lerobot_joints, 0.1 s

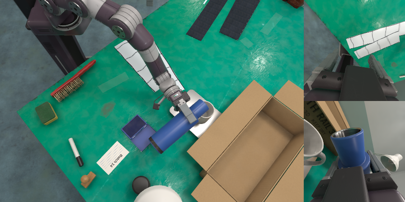R joints 29 72 13 68 34 -67 -91, 577 -609 168, 50 -87 -2, -18 -13 98, 77. L joints -34 30 -1 99 0 51 34, 412 -48 271, 0 0 -100, 0 -100 0, 94. Torso joints 715. Camera 421 -848 908, 0 40 -92, 100 0 0
{"right_j1.pos": 29.1, "right_j2.pos": 72.4, "right_j3.pos": 13.4, "right_j4.pos": 68.5, "right_j5.pos": 33.7, "right_j6.pos": -67.2, "right_j7.pos": -91.2, "right_grip.pos": 82, "left_j1.pos": -33.9, "left_j2.pos": 30.1, "left_j3.pos": -1.0, "left_j4.pos": 99.5, "left_j5.pos": 0.0, "left_j6.pos": 51.4, "left_j7.pos": 33.9, "left_grip.pos": 100, "t1.pos": 714.9}

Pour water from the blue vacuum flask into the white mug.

{"right_j1.pos": 29.0, "right_j2.pos": 72.5, "right_j3.pos": 13.2, "right_j4.pos": 68.4, "right_j5.pos": 33.8, "right_j6.pos": -67.4, "right_j7.pos": -92.8, "right_grip.pos": 71, "left_j1.pos": -33.8, "left_j2.pos": 30.0, "left_j3.pos": -0.9, "left_j4.pos": 99.6, "left_j5.pos": 0.0, "left_j6.pos": 51.3, "left_j7.pos": 33.9, "left_grip.pos": 100, "t1.pos": 715.1}
